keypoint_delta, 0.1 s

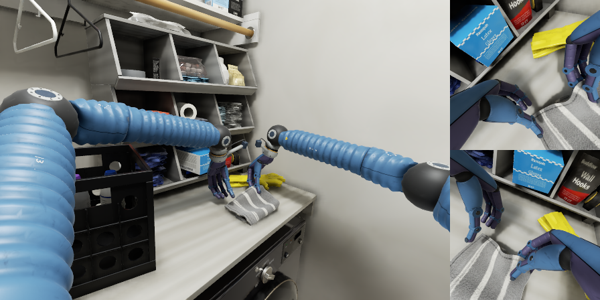R 143 374 850, -5 87 -50, -52 41 75, 6, tips 15 24 145, 23 45 142, 5 45 142, -11 43 137. L 29 375 801, 38 89 -24, 48 -41 -77, 46, tips 15 -11 144, 23 -72 142, 6 -72 142, -11 -72 137. Camera 432, 1 24 97, 100 -5 0

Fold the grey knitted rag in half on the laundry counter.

R500500500497502505503498496t503542494i494480489m500489494r501495497 L498502502502499497498502504t500500500i500500500m500499500r500500501
